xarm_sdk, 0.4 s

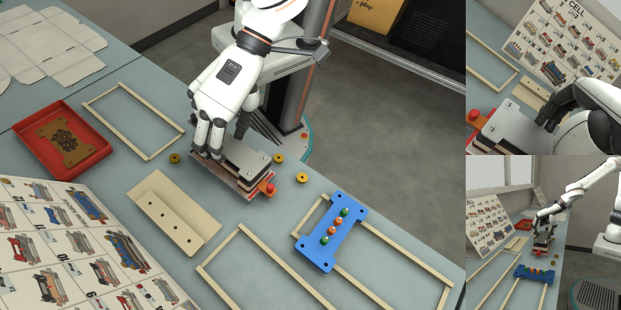R 442 444 89, 4 1 -100, 96 28 4, 48, tips 21 31 177, 34 101 178, 9 101 178, -14 61 79, -31 60 72. Base. Camera 632 753 561, -32 -48 -82, -85 53 2
arm.set_servo_cartesian([442.2, 443.6, 88.8, 177.8, 0.2, 106.3])
arm.set_gripper_position(302)
arm.move_thumb(21.3, 31.4, 176.7)
arm.move_index(34.1, 101.0, 178.1)
arm.move_middle(9.3, 101.3, 178.1)
arm.move_ring(-14.2, 60.5, 79.3)
arm.move_little(-31.2, 59.6, 72.0)
base.move(0.0, 0.0, 0.0)

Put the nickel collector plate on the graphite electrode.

arm.set_servo_cartesian([442.3, 445.1, 82.9, 177.7, 0.1, 106.4])
arm.set_gripper_position(211)
arm.move_thumb(22.5, 56.3, 170.8)
arm.move_index(32.6, 89.3, 175.5)
arm.move_middle(9.0, 92.0, 175.6)
arm.move_ring(-14.6, 60.5, 79.5)
arm.move_little(-30.7, 59.6, 72.0)
base.move(0.2, 0.1, 0.0)
